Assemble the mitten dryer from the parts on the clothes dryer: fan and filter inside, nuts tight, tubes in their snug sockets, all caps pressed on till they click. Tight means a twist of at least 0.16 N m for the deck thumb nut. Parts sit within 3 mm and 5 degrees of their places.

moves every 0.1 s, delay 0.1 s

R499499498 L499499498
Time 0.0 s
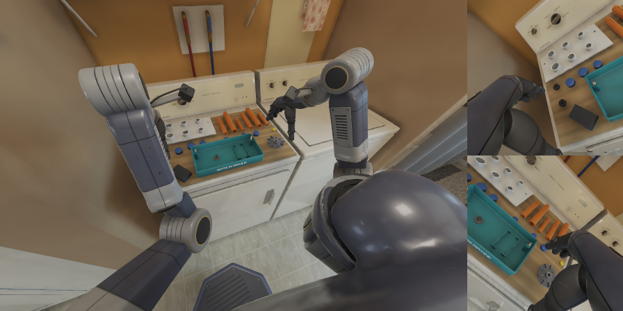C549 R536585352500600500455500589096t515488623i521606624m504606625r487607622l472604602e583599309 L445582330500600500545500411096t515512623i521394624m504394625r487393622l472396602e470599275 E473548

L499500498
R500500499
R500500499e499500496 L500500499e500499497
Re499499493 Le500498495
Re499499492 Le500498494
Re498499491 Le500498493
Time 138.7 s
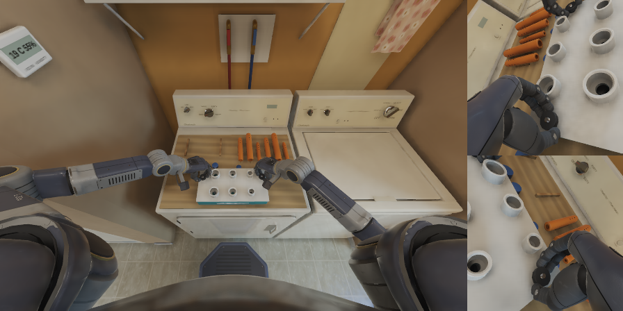C556 R529662329499600500444500583023t516527624i524565625m506565625r490543556l478542551e598617250 L462662328500600500425500434025t518474624i524434625m505434625r490457556l478458551e380585270 E500555

L500500500500462500500t500503500i500495500m500498500
L499499501500459501500t500501500i500494501e528560471
L499499501500459501500i500498500m500499500
L499499501501459501500
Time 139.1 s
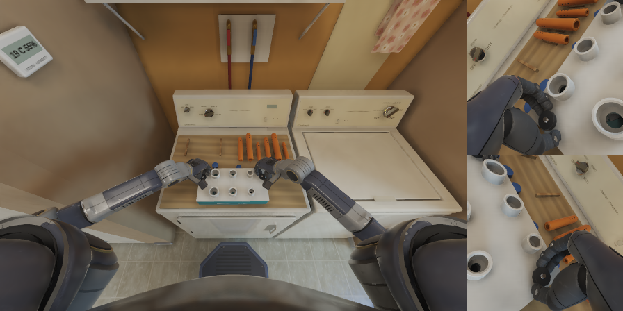C556 R529662329499600500444500583023t516527624i524565625m506565625r490543556l478542551e598617251 L462662328500600499471499404032t518477624i524429626m505431625r490457556l478458551e391611257 E500555

L499499500501461501500t497497501i500505500m501504500r500503510l501503509e541538496
L499499499500473501500
L499500499500486501500t498496500i500505500m501505500
L499500499500494501500i500502500m500501500
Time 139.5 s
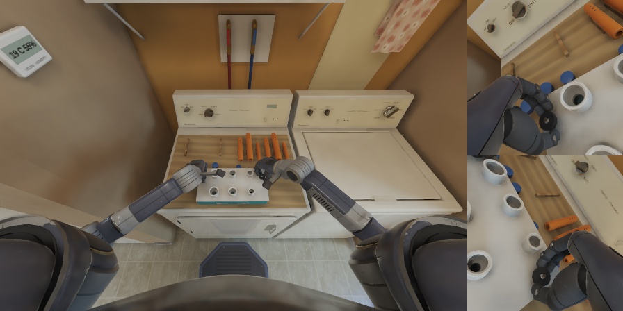C556 R529662329499600500444500583023t516527624i524565625m506565625r490543556l478542551e597617251 L462662328500600500517500402026t515474625i524433626m506433626r490460565l479461559e403621256 E500555

Lt500495499i499502500m500502499
L499500499t501491498i499504499m500505498r500500497l500500497
L499500499t500493498
Rt500511498i499495498m500495499 Lt500492498m500506498r500500497l501500497
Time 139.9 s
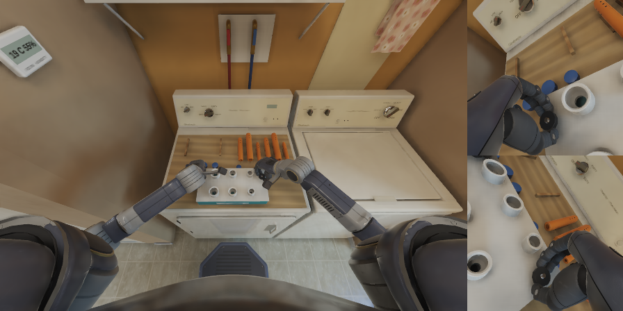C556 R529662329499600500444500583023t516527624i524565625m506565625r490543556l478542551e598617251 L462662328499600500520500402024t515472624i524435625m506433625r490460564l479461558e404622256 E500555

Lr500500497l501499498
Lr500500497l501499498
L498500499r500500497l500500498
Lm500505499r500500497l500500498
hold
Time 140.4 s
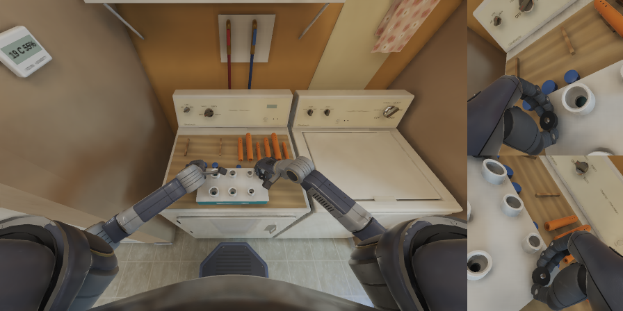C556 R529662329499600500444500583023t516527624i524565625m506566626r490543556l478542551e597617251 L462662328499600500520500402023t515473624i524435625m506434625r490460560l479460554e404622256 E500555

Lt500490498i499505499m500505498r500499498l500499498
Lt500489498m499506498
L499500499500505500500t501482495i499509497m499509496
L499500499500516500500t501477492i498511496m499512495r499499499l500499499
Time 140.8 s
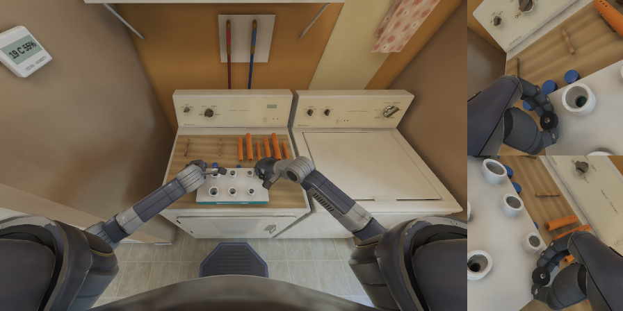C556 R529662329499600500444500583023t516527624i524566625m506566626r490543556l478542551e597617251 L462662328499600500517500402022t516472624i524435625m506434625r490459558l479459552e403621256 E500555

L498500499500523500500t501476492i498511496
L499499499500525499500i498512497m500511496r500499499
L499499499500522499500t497477492i499513496r500498499e476475505
L499499499500516500500t495477492
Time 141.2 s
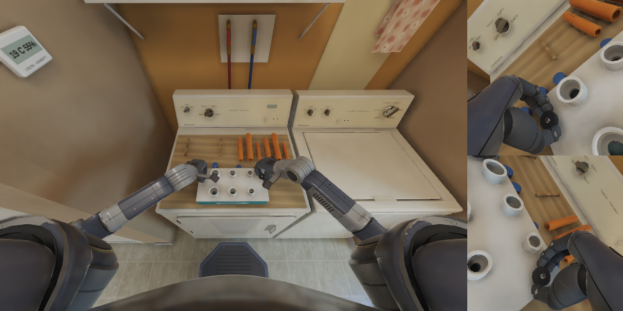C556 R529662329500600500444500583023t516527625i524565625m506566626r490543556l478542551e598617251 L462662328500600500484500401021t521471624i523434625m505436625r490458556l478458551e392612257 E500555

L500499499501511500500
L500499499501510500500t491478492
L499499499500508500500
hold
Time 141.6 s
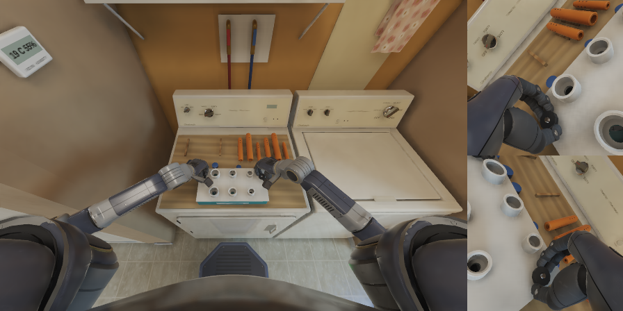C556 R529662329499600500444500583023t516527625i524565625m506566626r490543556l478542551e598617251 L462662328499600500470500405020t522471624i524435625m505436625r490457556l478458551e388607258 E500555

Lt489477492
hold
hold
hold
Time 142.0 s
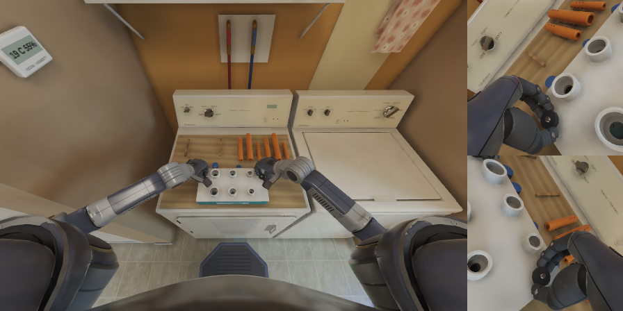C556 R529662329499600500444500583023t516527625i524565625m506566626r490543556l478542551e598617251 L462662328499600500470500405021t515471624i524435625m505436625r490457556l478458551e388607259 E500555

hold
L501500499
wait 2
R500499499500511500500t500514496i499494498m500493497
R500499499500521500500t501521493i498490497m500490495r500500501l501500501
R500499499500525500500t502523492i498489497m499488495 L501499499
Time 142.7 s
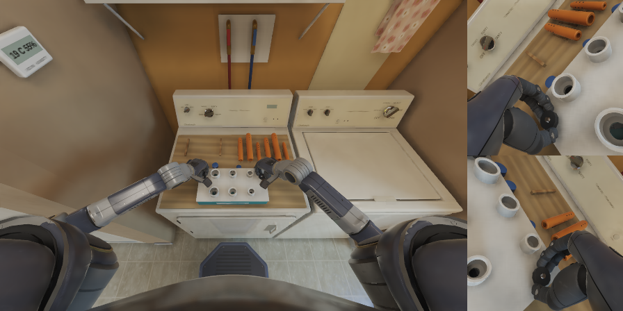C556 R529662329499600500458500591023t515528624i524565625m507566625r490543556l478542551e593622248 L462662328499600500470500405021t515471624i524435625m505436625r490457556l478458551e388607259 E500555

R500499500500524499500t503524492i498489497m499487495r500501500
R501499500501519499500
R501499499501513500500l500500499 Lt497477492m501509497
R501499499500511500500t504524492
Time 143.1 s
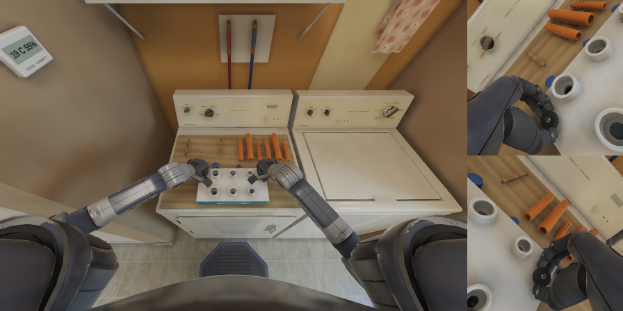C556 R529662329500600501485499599022t514528624i523564625m506565625r490543556l478542551e583628244 L462662328499600500470500405021t515471624i524435625m505436625r490457556l478458551e389607259 E500555

R501499499500510500500
R501499499500510500500
R501499499500510500500
R501499499500510500500
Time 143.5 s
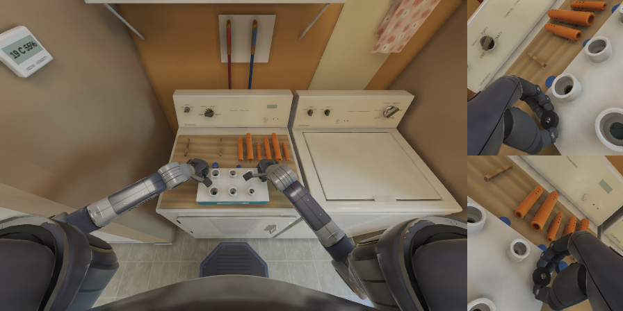C556 R529662329500600500501500600022t513528624i523564625m506565625r490543556l478542551e577631242 L462662328499600500470500405021t515471624i524435625m506436625r490457556l478458551e389607259 E500555

R501499499500510500500
R501499499500507500500t507524492
hold
hold
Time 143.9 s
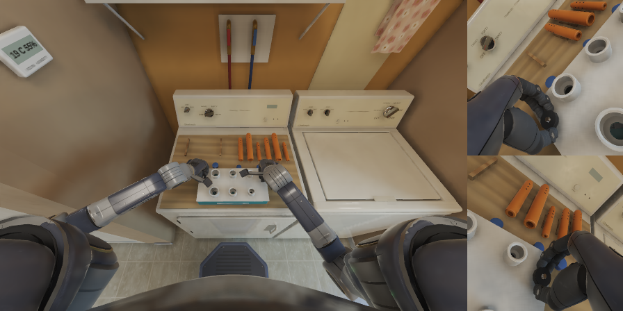C556 R529662329500600500511500599022t513528624i523564625m506565625r490543556l478542551e573632242 L462662328499600500470500405021t515471624i524435625m506436625r490457556l478458551e389607259 E500555

hold
hold
R502499499
hold
hold
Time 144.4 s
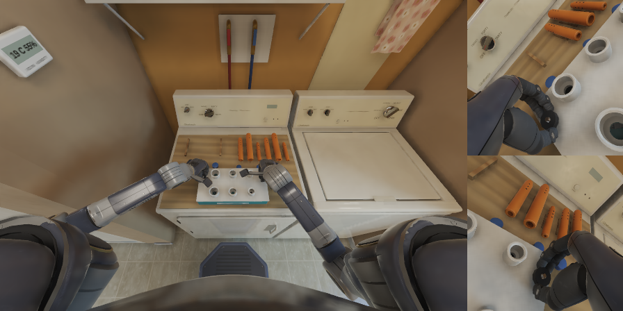C556 R530662329500600500510500599022t514528624i523564625m506565625r490543556l478542551e573632242 L462662328499600500470500405021t515471624i524435625m506436625r490457556l478458551e389607259 E500555

R502499499500505500500
R502499499500509500500t507524492
R502499499500511500500
R502499499500511499500
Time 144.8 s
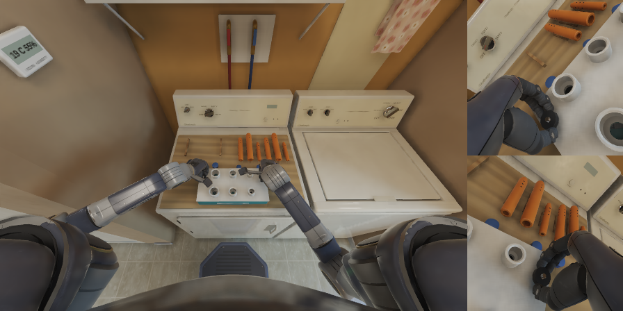C556 R530662329500600500521500598022t514528624i523564625m506565625r490543556l478542551e568633241 L462662328499600500470500405021t515471624i524435625m506436625r490457556l478458551e389607259 E500555

R501499499500511499500
R501499499501512500500
R502499498501512500500
R502499498500511500500
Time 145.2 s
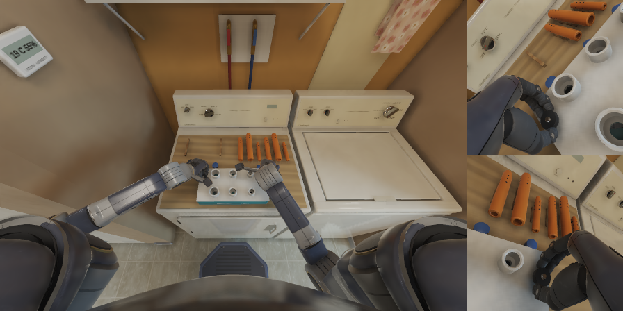C556 R530662329500600501537499593021t514528624i523563625m506565625r490543556l478542551e560635240 L462662328499600500470500405021t515471624i524435625m506436625r490457556l478458551e389607259 E500555

R502499498500511500500
R502499499500510500500t508525491
R502499499500507500500
hold
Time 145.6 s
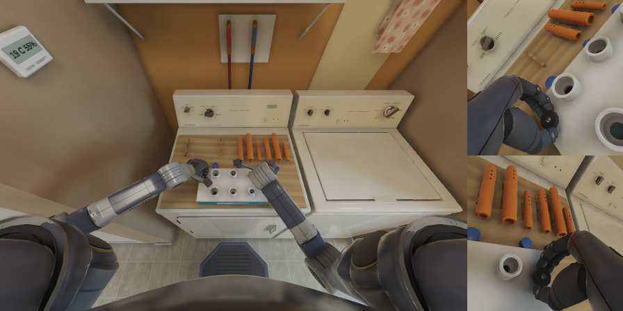C556 R529662329500600500549500587021t513528624i524563625m506565625r490543556l478542551e563635246 L462662328499600500470500405021t515471624i524435625m506436625r490457556l478458551e389607259 E500555

Lt498477492i498514496m500508497
Rt509524491m499487494
Rt507519495i499493498m500490496
R502499498500499500500t502506499i500498500m500497499
R503499498500497500500t500499500i500501500m500501500
R502500497500490500500t500498500i499502500m500502500
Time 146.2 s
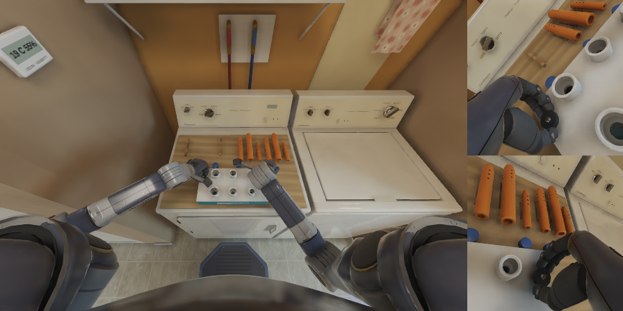C556 R530662329500600500548500588023t514527624i524564625m506566625r490543556l478542551e562635244 L462662328499600500470500405021t515471624i525435625m506436625r490457556l478458551e389607258 E500555

R501500498500483501500t500498500i499503500m500504500e455504462
R500499499500476501500t499497500i500504500m500505500e437500459
R500499499501469500500m500503500
R500500499501465500500t500498500r500499502l500499501
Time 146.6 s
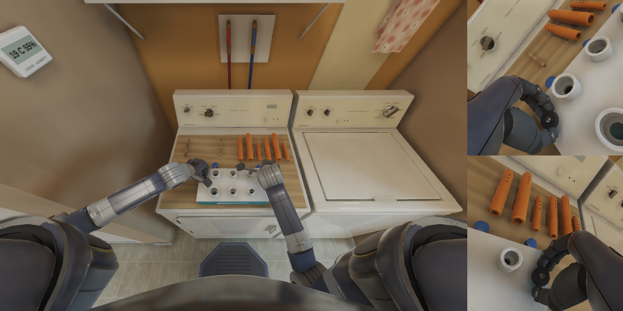C556 R530662329499600499520501598031t514524624i524568625m506570625r490543556l478542551e542635230 L462662328499600500470500405021t515471624i525435625m506436625r490457556l478458551e389607259 E500555

R501500499501464500500t501499500i500501500r500498503l500499503
R502499499501463500500r500498507l501498506
R501499499500462500500t501500500i500501500r500500504
R501499499500469500500t501506500i500496500m500495500r500499506l501499506
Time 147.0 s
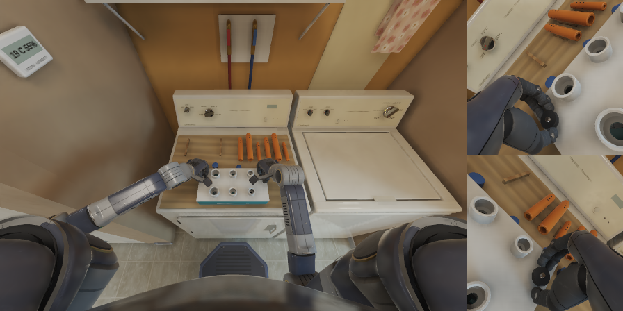C556 R530662329500600500466500594033t514523624i524570625m506570625r490541561l478540555e548636234 L462662328499600500470500405021t515471624i525435625m506436625r490457556l478458551e389607259 E500555

R501500499500483501500
R500500498500493501500t500505500i500496500m500495500
Rt500502500i499500500m500499500
Rt501506499i499498500m500498499r500500499l500500499
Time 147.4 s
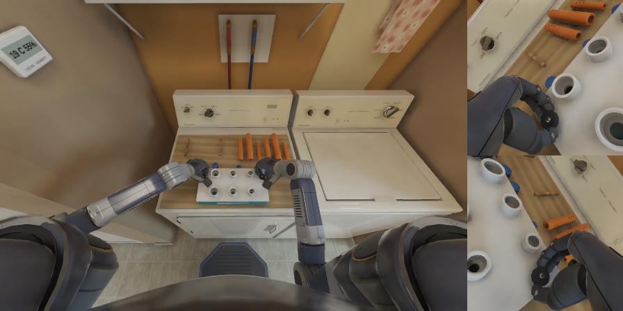C556 R530662329500600500444500583025t515526625i524567625m506566626r490540566l479539560e551636236 L462662328499600500470500405021t515471624i525435625m506436625r490457556l478458551e389607259 E500555

R500500499500500500500t501510497i499496499m500496498r500500497l501500497
Rt501511497i500495499
R500500499500506500500t502517495i499492498m500493497r500500497l501501497 Lt499477492i497514495
R500499499500516500500t502522493i499490497m500490496r500500497
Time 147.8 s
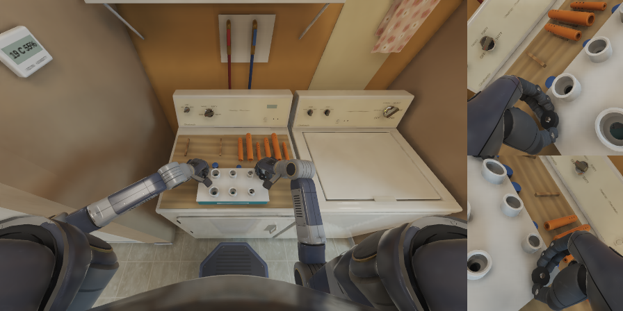C556 R530662329500600500447500585023t514528624i524566625m506565625r490540563l479539557e550636236 L462662328499600500470500405021t515471624i525435625m506436625r490457556l478458551e389607259 E500555

R500499499500523500500t503523492l500500498
R501499499501525500500t505524492i498489497m499489496r500500497l500500498
R501499499501521500500t507524492m499488496l500500498e485498491
R501499499500515499500t509524492i498490497r500501497l500501498
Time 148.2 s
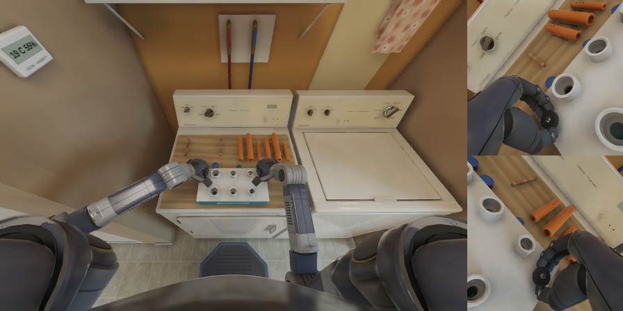C556 R530662329499600500478499598021t509529624i524564625m506566625r490540559l479540554e543635230 L462662328499600500469500405021t515471624i524435625m506436625r490457556l478458551e389607259 E500555

R502499500500511499500t512524492m499487495l500501498
R501499499500509500500
R500499499500507500500t512524492i498490497m500490496r500501499l500501498
R500499499500504500500
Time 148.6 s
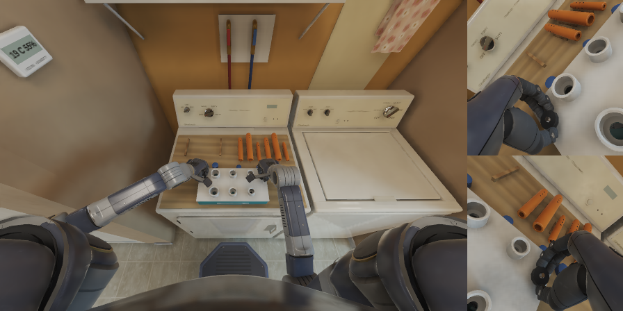C556 R530662329500600500492500600020t509529624i524564625m506563625r490541557l478541552e542635230 L462662328499600500469500405021t515471624i524435625m506436625r490457556l478458551e389607259 E500555

hold
Rt514524492i498489496r500501499
hold
Rt507513497i498494498m499495498 Lt499488497i498508498m501504499
R499498498t499500500i499500500m499500500r500499501 L501499499t501500500i500501500m500501500
Rt500499500i500502500m500502500 L501498499t500501500i500499500m500499500
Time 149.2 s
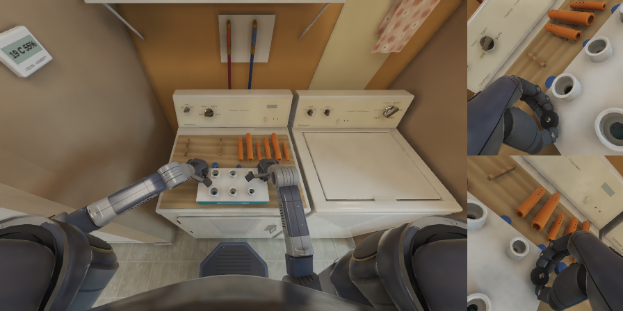C556 R530661329500600500493500600022t509528624i524565625m506564625r490542556l478541551e542635230 L462662328499600500469500405023t516472625i524434625m506436625r490457556l478458551e389607259 E500555

R500497498t501497500i500503500m501502500 L501497498t499502500i500497500m500497500
R502490500500502500500t501497500i500504500m501503500 L501490497500502499500t499503500i500496500m500496500
R504480503500504500500t503495500i500505500m500506500r500500502l500499501 L501480496501504499500t499505500i500495500m500494500r500501502l500501501
R508474508500508500500t504496500r500500504l500499503 L502472493502508499500t500504500i500497500r500500504l500502504
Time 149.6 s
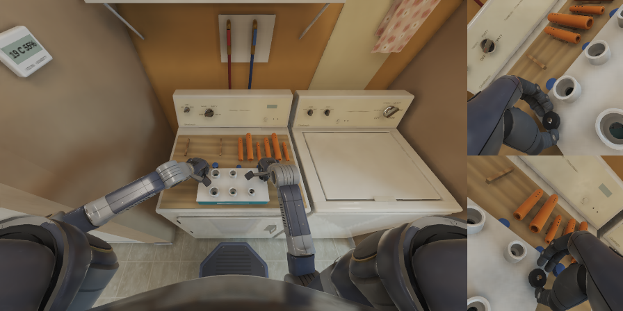C556 R531657330500600500496500600030t510524624i524570625m507569625r490541557l478541551e548635233 L462657328500600501466501406031t515476625i524430626m506431626r490457557l478459552e387605259 E500555

R513471515499514500500t504498500i499502500r500499503l501497504e558496548 L503469489503513497500r500501503l500501503
R516468520499518500500t503500500r500499506l501499505 L504468486504517496500r500502506l501501506
R517467525500521500500 L504466484504520496500m501500500r500502505l501501504
R519470529500525500500r500500504l500500503 L504461481505524494500r500501505l501501504e475444497
